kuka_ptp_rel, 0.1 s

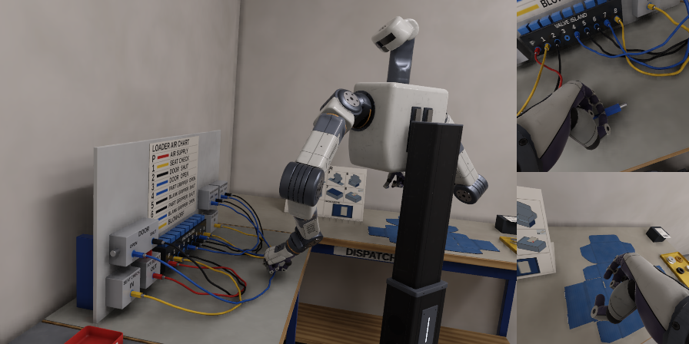R joints -21 35 14 131 0 -93 97, 385 -459 227, 36 4 -93, 10 -99 0, 19, tips 17 23 106, 17 70 107, 6 44 75, -10 40 66, -21 39 59. L joints -41 48 -32 114 -42 -52 135, 228 301 10, 25 -25 -93, -69 -72 1, 0, tips 18 -39 106, 19 -53 107, 7 -45 63, -10 -42 56, -22 -41 51. Torso joints 937. Base. Camera -836 1130 574, 81 -56 -16, -55 -83 7

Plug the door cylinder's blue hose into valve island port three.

R: PTP_REL {A1 -0.10, A2 -0.09, A3 -0.11, A4 -0.18, A5 -0.15, A6 0.28, A7 0.08}
R: GRIP(19.0)
L: PTP_REL {A1 -0.76, A2 1.22, A3 0.23, A4 2.06, A5 0.65, A6 -1.22, A7 -0.19}
L: SET_index({index_x 1.2, index_y 1.2, index_z -0.1})
SET_torso({t1 1.6})
